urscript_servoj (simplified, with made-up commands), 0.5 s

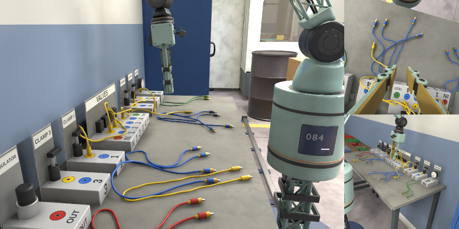R joints 88 28 124 8 34 -12, 75 -569 1007, 8 10 -99, 99 12 9, 33. Torso joints 155. Camera 1160 -372 1249, -94 -16 -31, -17 99 -1
servoj([1.5394, 0.4866, 2.1653, 0.1441, 0.5963, -0.2135])
rq_move(208)
set_torso([0.155])

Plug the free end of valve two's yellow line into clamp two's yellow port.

servoj([1.6307, 0.6809, 1.9483, -0.0839, 0.9940, -0.1334])
rq_move(179)
